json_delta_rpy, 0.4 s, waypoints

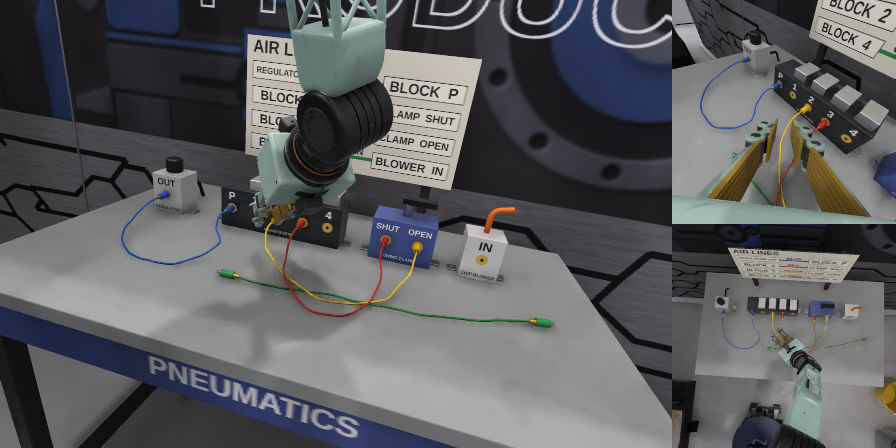R 896 -113 969, 56 50 -66, 68 -74 1, 27. Camera 270 -383 1241, 90 20 -38, 26 -96 11

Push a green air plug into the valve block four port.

{"arm": {"position": {"x": -45.3, "y": 14.6, "z": -9.6}, "rotation": {"roll": 0.5, "pitch": 0.2, "yaw": 27.4}}}
